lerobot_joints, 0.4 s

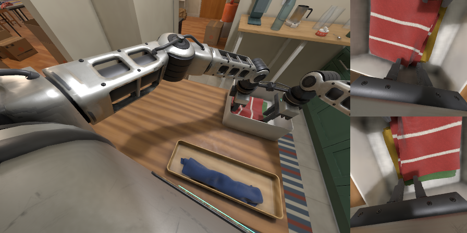R joints 77 27 -90 59 87 -74 -65, 577 -182 909, 5 11 -99, 99 12 6, 25. L joints 84 -6 -109 44 91 -64 -29, 575 -40 911, 20 -5 -98, -97 -13 -19, 40. Torso joints 477. Base. Head 29 54. Camera 104 35 1340, 51 28 -81, 48 -88 0
{"right_j1.pos": 77.3, "right_j2.pos": 27.3, "right_j3.pos": -89.8, "right_j4.pos": 59.3, "right_j5.pos": 86.9, "right_j6.pos": -73.6, "right_j7.pos": -65.2, "right_grip.pos": 23, "left_j1.pos": 84.3, "left_j2.pos": -6.4, "left_j3.pos": -108.8, "left_j4.pos": 44.3, "left_j5.pos": 91.3, "left_j6.pos": -64.2, "left_j7.pos": -29.4, "left_grip.pos": 37, "t1.pos": 477.0, "forward.pos": 0.0, "left.pos": 0.0, "turn_left.pos": 0.0, "pan.pos": 28.6, "tilt.pos": 54.3}

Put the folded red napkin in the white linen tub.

{"right_j1.pos": 79.4, "right_j2.pos": 31.2, "right_j3.pos": -89.8, "right_j4.pos": 66.6, "right_j5.pos": 87.2, "right_j6.pos": -75.3, "right_j7.pos": -61.7, "right_grip.pos": 23, "left_j1.pos": 87.4, "left_j2.pos": -5.2, "left_j3.pos": -108.3, "left_j4.pos": 48.1, "left_j5.pos": 93.3, "left_j6.pos": -66.5, "left_j7.pos": -28.0, "left_grip.pos": 37, "t1.pos": 476.8, "forward.pos": 0.0, "left.pos": 0.1, "turn_left.pos": 0.0, "pan.pos": 28.6, "tilt.pos": 54.3}
